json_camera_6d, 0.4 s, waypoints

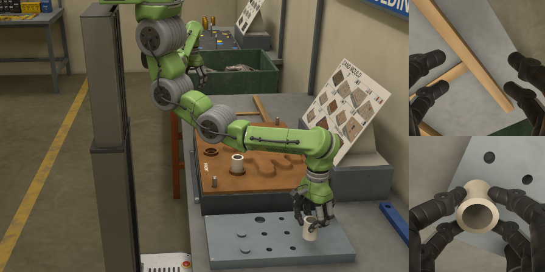R 304 247 1264, 1 90 44, -56 -36 75, 20, tips 19 -17 146, 18 19 146, -18 18 146, -18 -17 146. L -52 -252 2134, 0 90 44, -84 -24 48, 63, tips 18 39 146, 18 -40 146, -18 -39 146, -18 39 147. Base. Camera 891, 0 -90 -43
{"right": {"position": [0.304, 0.247, 1.264], "rotation": [-0.829, 0.251, -0.500, -0.559, -0.360, 0.747], "gripper": 0.020, "thumb": [0.019, -0.017, 0.146], "index": [0.018, 0.019, 0.146], "middle": [-0.018, 0.018, 0.146], "ring": [-0.018, -0.017, 0.146]}, "left": {"position": [-0.052, -0.252, 2.134], "rotation": [-0.536, 0.368, -0.759, -0.844, -0.235, 0.482], "gripper": 0.063, "thumb": [0.018, 0.039, 0.146], "index": [0.018, -0.040, 0.146], "middle": [-0.018, -0.039, 0.146], "ring": [-0.018, 0.039, 0.147]}, "base": [0.000, 0.000, 0.000]}

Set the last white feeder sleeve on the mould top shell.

{"right": {"position": [0.305, 0.174, 1.308], "rotation": [-0.829, 0.250, -0.501, -0.560, -0.364, 0.745], "gripper": 0.005, "thumb": [0.018, 0.000, 0.138], "index": [0.018, -0.004, 0.136], "middle": [-0.018, -0.006, 0.135], "ring": [-0.018, 0.005, 0.135]}, "left": {"position": [-0.052, -0.252, 2.134], "rotation": [-0.536, 0.368, -0.760, -0.844, -0.234, 0.482], "gripper": 0.063, "thumb": [0.018, 0.039, 0.146], "index": [0.018, -0.040, 0.146], "middle": [-0.018, -0.040, 0.147], "ring": [-0.018, 0.040, 0.147]}, "base": [0.000, 0.000, 0.000]}
